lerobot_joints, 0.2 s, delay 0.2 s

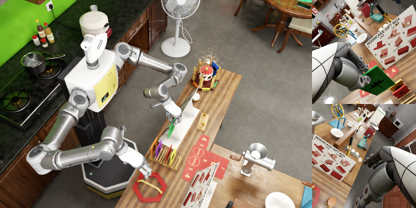R joints 70 96 -41 101 -88 79 -153, 559 -401 642, 0 0 -100, 100 0 0, 104, tips 9 -10 133, 25 112 135, 7 113 135, -11 113 131. L joints 62 32 -54 130 39 -111 83, 561 20 449, 1 0 -100, -100 8 -1, 0, tips 17 -41 134, 25 -57 135, 7 -57 135, -11 -47 60. Torso joints 932. Base. Camera 885 -883 1898, -26 54 -80, 89 45 1
{"right_j1.pos": 70.4, "right_j2.pos": 95.6, "right_j3.pos": -41.5, "right_j4.pos": 101.0, "right_j5.pos": -88.3, "right_j6.pos": 79.1, "right_j7.pos": -152.9, "right_grip.pos": 100, "right_thumb_x.pos": 8.8, "right_thumb_y.pos": -9.9, "right_thumb_z.pos": 133.1, "right_index_x.pos": 24.9, "right_index_y.pos": 112.3, "right_index_z.pos": 134.9, "right_middle_x.pos": 6.5, "right_middle_y.pos": 112.6, "right_middle_z.pos": 135.3, "right_ring_x.pos": -11.4, "right_ring_y.pos": 113.1, "right_ring_z.pos": 131.3, "left_j1.pos": 62.4, "left_j2.pos": 32.1, "left_j3.pos": -54.4, "left_j4.pos": 130.1, "left_j5.pos": 39.2, "left_j6.pos": -111.1, "left_j7.pos": 82.8, "left_grip.pos": 0, "left_thumb_x.pos": 17.0, "left_thumb_y.pos": -41.2, "left_thumb_z.pos": 134.0, "left_index_x.pos": 25.3, "left_index_y.pos": -57.3, "left_index_z.pos": 135.4, "left_middle_x.pos": 6.7, "left_middle_y.pos": -57.0, "left_middle_z.pos": 135.1, "left_ring_x.pos": -10.7, "left_ring_y.pos": -46.9, "left_ring_z.pos": 60.2, "t1.pos": 932.2, "forward.pos": 0.0, "left.pos": 0.0, "turn_left.pos": 0.0}

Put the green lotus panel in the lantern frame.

{"right_j1.pos": 70.2, "right_j2.pos": 95.7, "right_j3.pos": -41.5, "right_j4.pos": 100.9, "right_j5.pos": -88.2, "right_j6.pos": 79.1, "right_j7.pos": -153.0, "right_grip.pos": 100, "right_thumb_x.pos": 8.8, "right_thumb_y.pos": -9.9, "right_thumb_z.pos": 133.1, "right_index_x.pos": 24.9, "right_index_y.pos": 112.2, "right_index_z.pos": 134.9, "right_middle_x.pos": 6.5, "right_middle_y.pos": 112.5, "right_middle_z.pos": 135.3, "right_ring_x.pos": -11.4, "right_ring_y.pos": 113.0, "right_ring_z.pos": 131.4, "left_j1.pos": 58.5, "left_j2.pos": 44.8, "left_j3.pos": -52.3, "left_j4.pos": 123.1, "left_j5.pos": 43.2, "left_j6.pos": -87.9, "left_j7.pos": 63.2, "left_grip.pos": 0, "left_thumb_x.pos": 16.5, "left_thumb_y.pos": -57.2, "left_thumb_z.pos": 128.0, "left_index_x.pos": 24.0, "left_index_y.pos": -48.5, "left_index_z.pos": 131.5, "left_middle_x.pos": 6.1, "left_middle_y.pos": -50.0, "left_middle_z.pos": 131.0, "left_ring_x.pos": -10.7, "left_ring_y.pos": -46.2, "left_ring_z.pos": 60.6, "t1.pos": 932.4, "forward.pos": 0.0, "left.pos": 0.0, "turn_left.pos": 0.0}
